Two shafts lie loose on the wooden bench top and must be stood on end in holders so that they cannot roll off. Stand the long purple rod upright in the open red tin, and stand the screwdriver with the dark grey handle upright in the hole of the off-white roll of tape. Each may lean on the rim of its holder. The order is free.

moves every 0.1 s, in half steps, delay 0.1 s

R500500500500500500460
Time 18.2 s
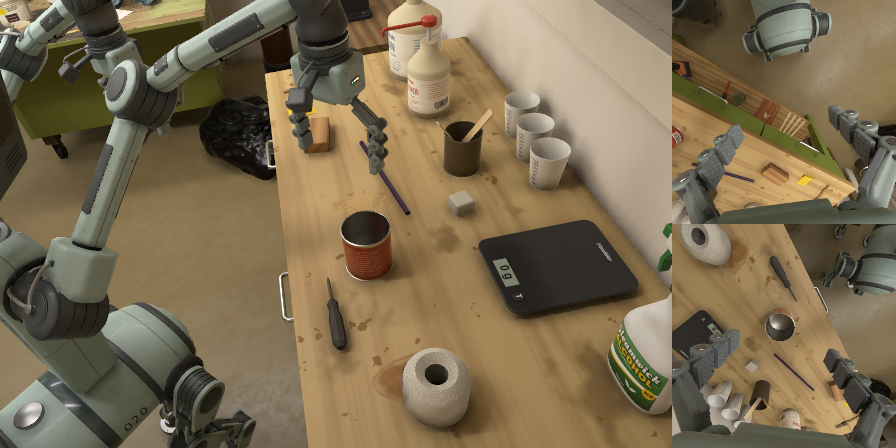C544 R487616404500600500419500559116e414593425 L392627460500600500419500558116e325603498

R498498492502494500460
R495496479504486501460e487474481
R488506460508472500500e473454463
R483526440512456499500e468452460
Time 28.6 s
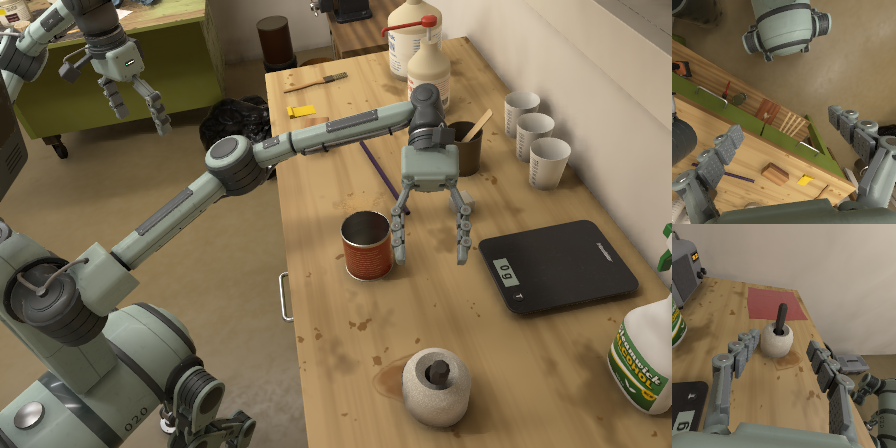C544 R515639379491545411400496508072e438631429 L391627460500600500419500558116e325603498

R477500608547496509500
R476506613550494511500
R479510600543494508500
R483512584539496507500e497456478
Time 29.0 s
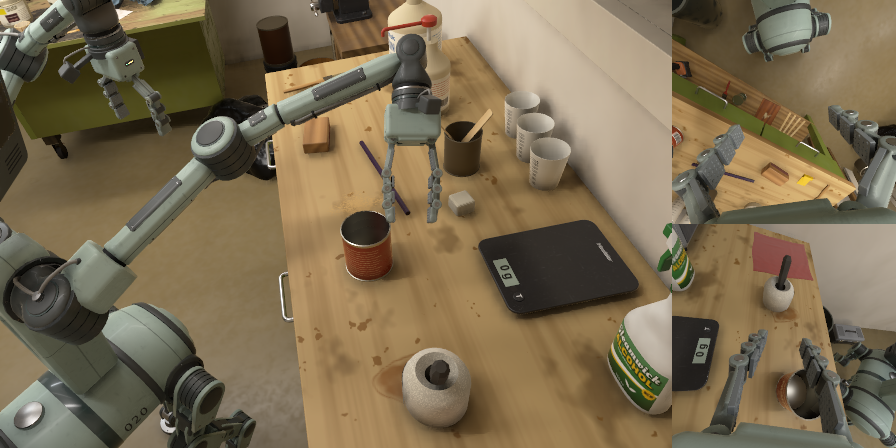C544 R510640403491572431401488501050e437620426 L391627460500600500419500558116e325603498

R486514579536496506500e497446472
R483516591542492504500e490452478
R480520604548490505500e484466492
R479524610550490504500e480474503
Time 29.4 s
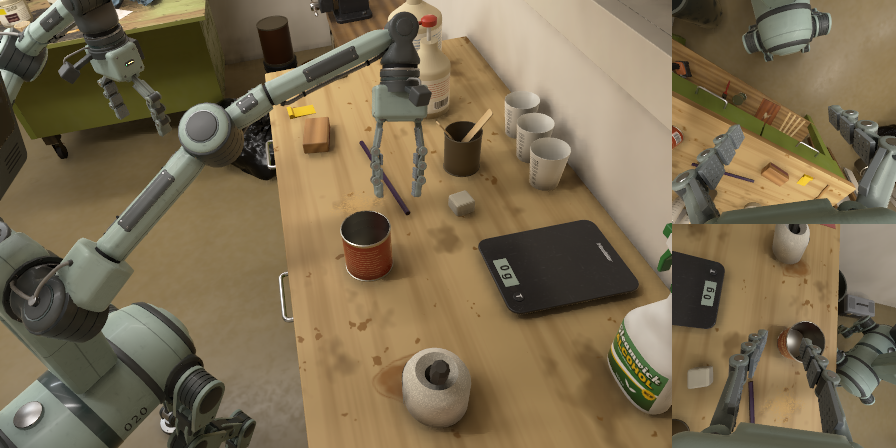C544 R506644423491589456401486491050e435611422 L391627460500600500419500558116e325603498

R482530611550488502500e475476508
R486538610548488501500e474482510
R490542611547488499500
R495550606545490497500
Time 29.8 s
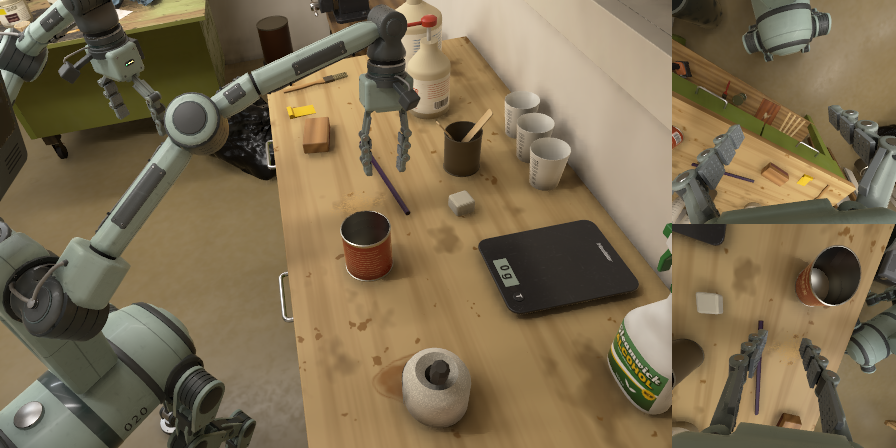C544 R503652448493599489403490477050e430607424 L391627460500600500419500558116e325603498

R500558601542490496500
R504566583534492496500
R505566563524494498500
R507556537514496499500e498522517
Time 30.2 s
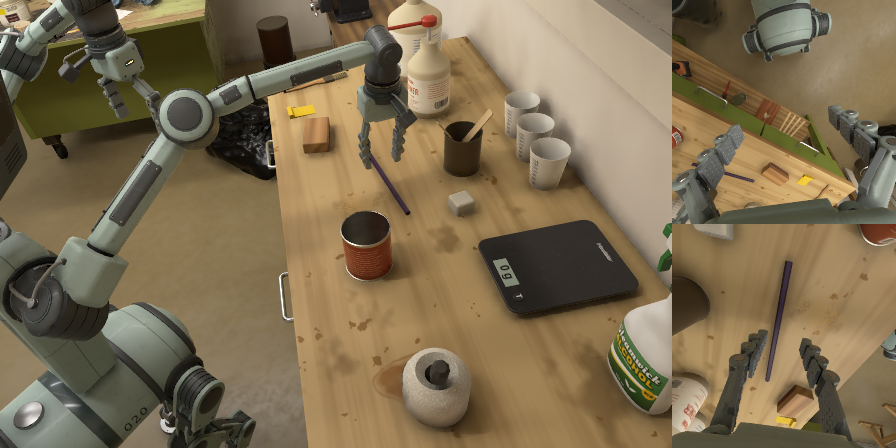C544 R503665466494599514405498469050e427609428 L391627460500600500419500558116e325603498

R508540517508498498500e497520515
R505520505
hold
R500500500
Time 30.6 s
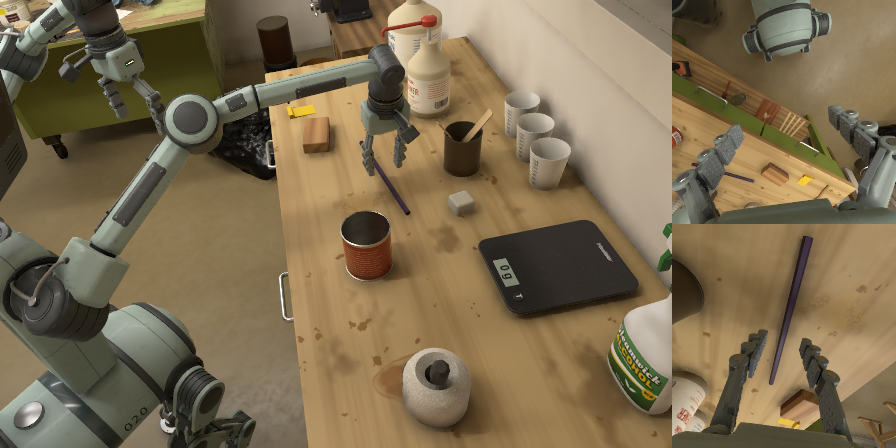C544 R504670469494598517405500468050e427612430 L391627460500600500419500558116e325603498

hold
R500502500
R500508500
R500518502
R500526502
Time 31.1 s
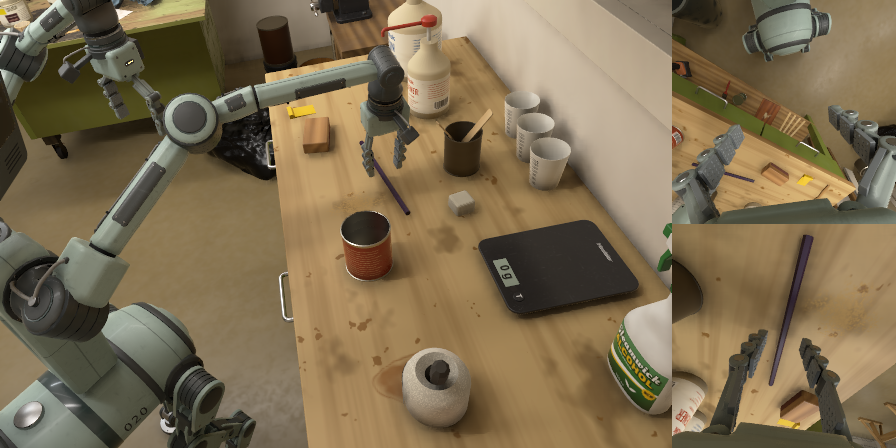C544 R504672469495598517405500468050e427612431 L391627460500600500419500558116e325603498

R500528500500502500460
R500522498500502500460
R500514500500500500460
R500508500
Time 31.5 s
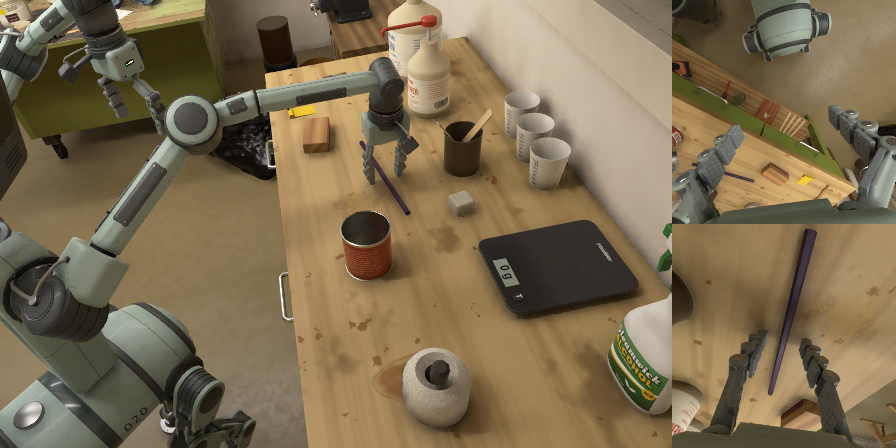C544 R504677469495598517405500469044e426613432 L391627460500600500419500558116e325603498

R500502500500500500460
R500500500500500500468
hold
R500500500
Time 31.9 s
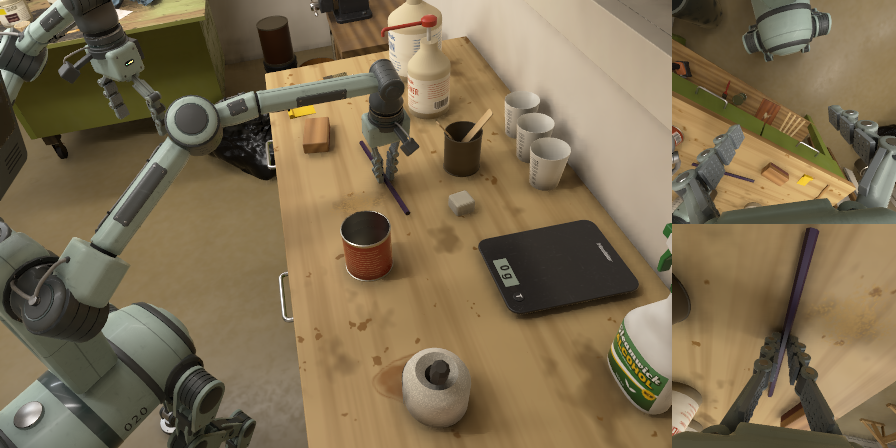C544 R504677469495598517405500469011e426614432 L391627460500600500419500558116e325603498

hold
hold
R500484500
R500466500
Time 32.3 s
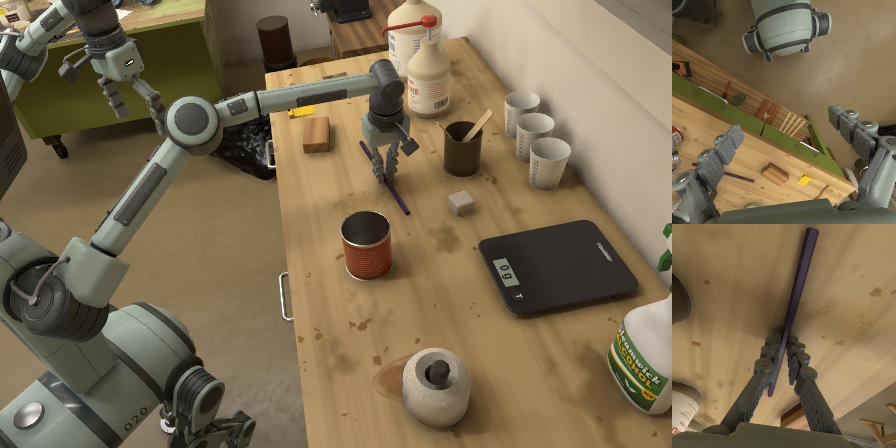C544 R504676469494598517405500469010e426613432 L392627460500600500419500558116e325603498

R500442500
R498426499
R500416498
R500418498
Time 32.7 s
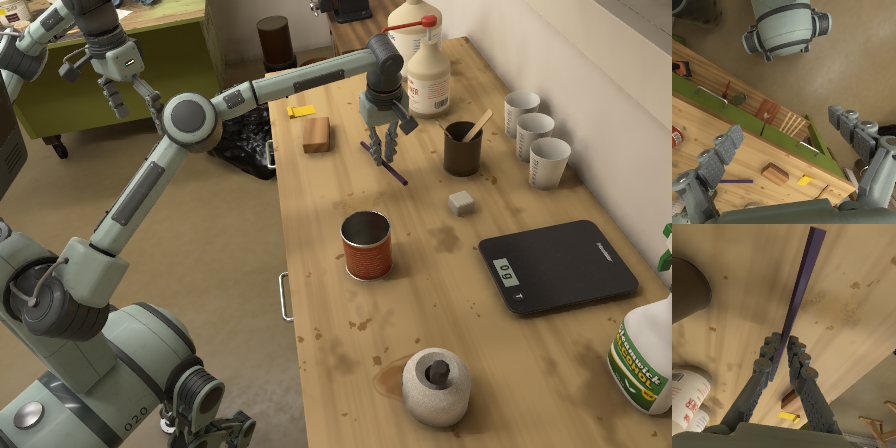C544 R503661469495598517405500469012e428610428 L391627460500600500419500558116e325603498

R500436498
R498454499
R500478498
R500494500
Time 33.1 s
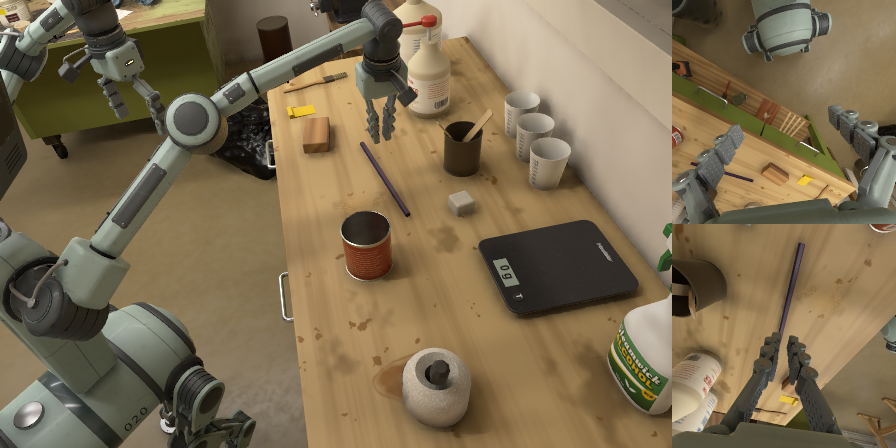C544 R503650468495598517405500469012e431608424 L391627460500600500419500558116e325603498

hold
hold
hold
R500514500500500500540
